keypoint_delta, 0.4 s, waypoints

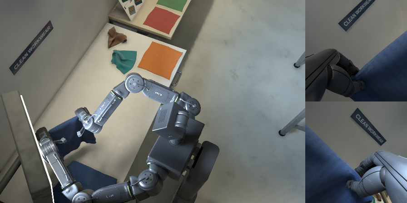R -360 1400 678, -22 94 27, -59 -34 73, 3, tips 17 33 104, 16 50 106, 4 47 105, -11 42 102, -23 43 92. L -526 1400 573, -20 94 28, 54 35 -77, 4, tips 13 -31 104, 17 -47 106, 4 -46 105, -11 -43 103, -24 -42 92. Base. Camera 2641, 3 87 49, 100 -3 0

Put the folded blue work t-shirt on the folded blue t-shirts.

R500500500497498504502502497t498518492i500486495m500495498r500499499l500500500 L499500500498499504503502497t503481492i500513495m500505497r501502499l500500500 B501495518
